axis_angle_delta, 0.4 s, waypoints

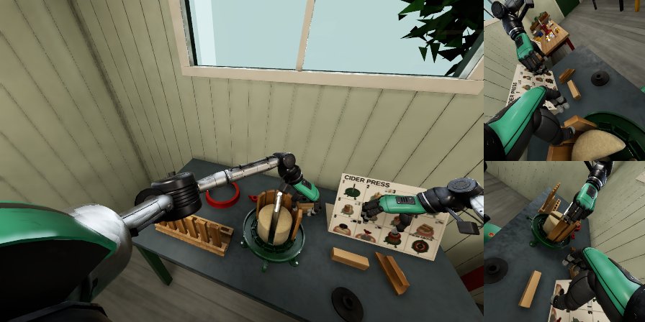R 563 -265 272, 0 0 -100, 13 99 0, 65, tips 15 6 124, 21 87 126, 4 87 126, -13 87 122, -27 89 109. L 528 -19 266, 0 1 -100, -10 99 1, 36, tips 15 -21 125, 24 -72 125, 6 -72 125, -10 -40 66, -21 -40 59. Base. Camera 82 35 770, 75 32 -58, 39 -92 0

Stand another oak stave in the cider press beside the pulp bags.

right position: 0.0 0.0 0.0; gripper: 6.5; thumb: 0.0 0.0 0.0; middle: 0.0 0.0 0.0; ring: 0.0 0.1 0.0; little: 0.0 0.0 0.0
left position: -3.9 0.6 1.5; rotation: 0.01 0.01 1.00 9.6; gripper: 3.6; thumb: 0.0 0.0 0.0; index: 0.0 0.0 0.0; middle: 0.0 0.1 0.0; ring: 0.0 0.0 0.0; little: 0.0 0.1 0.1
